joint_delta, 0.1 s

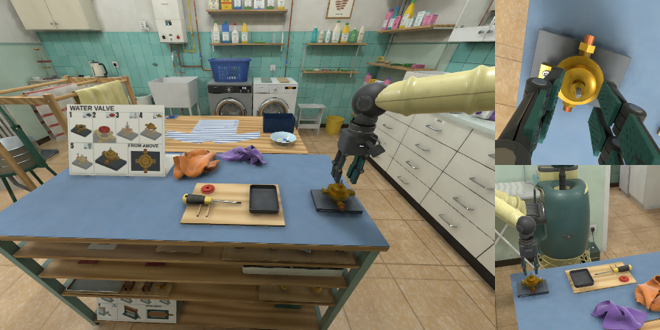R joints 150 44 36 114 -54 -73 44, 642 -262 125, 0 1 -100, -1 100 1, 38. Torso joints 405. Camera 139 7 474, 83 7 -55, 9 -100 0

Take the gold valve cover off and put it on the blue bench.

R492499492513482521511500
